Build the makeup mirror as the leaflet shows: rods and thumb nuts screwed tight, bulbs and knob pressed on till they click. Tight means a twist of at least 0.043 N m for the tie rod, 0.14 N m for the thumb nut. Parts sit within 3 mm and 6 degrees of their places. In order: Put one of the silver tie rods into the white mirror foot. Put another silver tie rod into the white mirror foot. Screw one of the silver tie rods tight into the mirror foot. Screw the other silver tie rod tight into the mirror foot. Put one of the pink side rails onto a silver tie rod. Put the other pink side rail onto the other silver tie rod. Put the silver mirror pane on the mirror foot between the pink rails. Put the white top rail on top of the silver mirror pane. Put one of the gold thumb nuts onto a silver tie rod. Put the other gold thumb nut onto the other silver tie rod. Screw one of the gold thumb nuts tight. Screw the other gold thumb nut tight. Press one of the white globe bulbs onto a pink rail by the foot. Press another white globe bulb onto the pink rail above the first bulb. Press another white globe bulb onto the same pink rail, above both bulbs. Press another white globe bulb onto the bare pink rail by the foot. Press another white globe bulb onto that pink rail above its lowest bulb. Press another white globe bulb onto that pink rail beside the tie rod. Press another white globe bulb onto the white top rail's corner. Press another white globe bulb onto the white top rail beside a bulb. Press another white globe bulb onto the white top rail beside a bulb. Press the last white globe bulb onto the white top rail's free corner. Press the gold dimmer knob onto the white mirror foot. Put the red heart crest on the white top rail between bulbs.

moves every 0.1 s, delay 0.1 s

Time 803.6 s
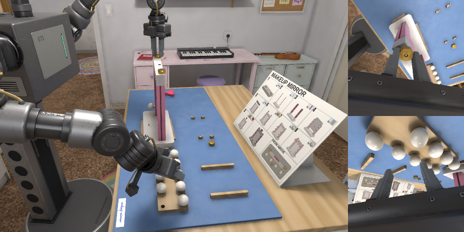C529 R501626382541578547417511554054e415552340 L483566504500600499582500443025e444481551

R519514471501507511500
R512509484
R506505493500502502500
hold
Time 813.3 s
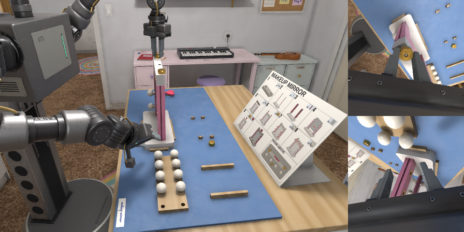C529 R481622421538564566412547506054e411559338 L483566504500600499582500443025e444481551

R517514441495504522500
R517515442495505522500
R515515447496505521500
R513512457496504517500
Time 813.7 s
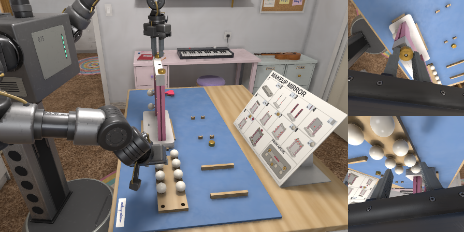C529 R487627397520577560402518511054e417554342 L483566504500600499582500443025e444481551

R510509470497502512500e515487511
R507507484
R504505494499500502500
hold
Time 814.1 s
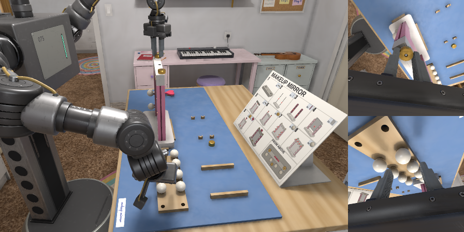C529 R490630384509581557401500514054e427551350 L483566504500600499582500443025e444481551

hold
R503502499
R503507499500500500494
R503516500
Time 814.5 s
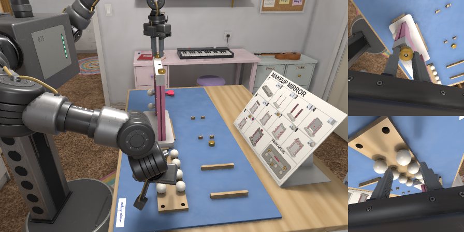C529 R490630384509582557401500515054e427551350 L483566504500600499582500443025e444481551

R503522501
R503522502499500501500
R503517501499500501460
R502511500500500500460
